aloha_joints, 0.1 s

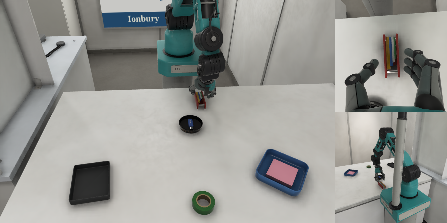R joints -7 46 111 -7 56 -79, 354 66 63, -53 0 -85, 0 100 0, 47, tips 0 -32 122, 19 30 123, 0 30 123, -19 30 124. Camera 1220 -117 635, -79 4 -61, 5 100 0
[-0.127, 0.795, 1.930, -0.114, 0.974, -1.371, 0.45, 0.000, -0.032, 0.122, 0.019, 0.030, 0.123, 0.000, 0.030, 0.123, -0.019, 0.030, 0.124]

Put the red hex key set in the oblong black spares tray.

[-0.130, 0.832, 1.936, -0.111, 0.928, -1.374, 0.45, 0.000, -0.031, 0.122, 0.019, 0.031, 0.123, 0.000, 0.031, 0.123, -0.019, 0.030, 0.124]
